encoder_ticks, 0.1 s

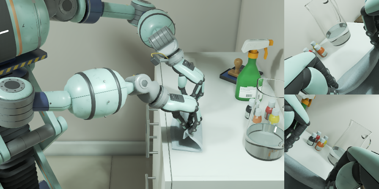R joints 81 -11 -94 66 -129 38 -133, 554 302 74, 10 25 -96, 64 73 26, 0, tips 15 39 125, 20 47 124, 4 52 127, -12 47 122. L joints 13 73 -15 126 42 -84 68, 465 415 68, -1 -1 -100, -88 -48 1, 0, tips 15 -37 125, 21 -51 126, 4 -52 126, -12 -47 122. Torso joints 341. Camera 1137 -483 765, -60 61 -52, 71 70 0
2969,1921,974,2797,581,2482,531,0,15,39,125,20,47,124,4,52,127,-12,47,122,2197,2878,1872,3486,2521,1098,2820,0,15,-37,125,21,-51,126,4,-52,126,-12,-47,122,341

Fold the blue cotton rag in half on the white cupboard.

2960,1924,993,2839,567,2599,546,0,17,57,118,19,39,121,4,45,123,-12,48,122,2100,2916,1884,3556,2423,1153,2897,0,16,-56,118,20,-41,122,5,-46,123,-12,-47,122,341
